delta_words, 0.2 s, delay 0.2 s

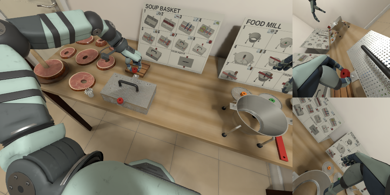R 417 282 259, 0 100 0, 33 0 95, 81, tips 13 -10 103, 18 89 104, 3 89 105, -11 90 102. L -55 424 443, 0 100 0, -99 0 10, 13, tips 14 -21 104, 13 -54 106, 6 -38 53, -9 -36 47. Base. Head 19 56. Camera 540, 0 83 55, 100 0 0

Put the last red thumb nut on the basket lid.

R right 0 tipaway 0t500500500 L right 3 down 15 close 13t501489497i501512497m500500500r500500500 B500500500 E500500
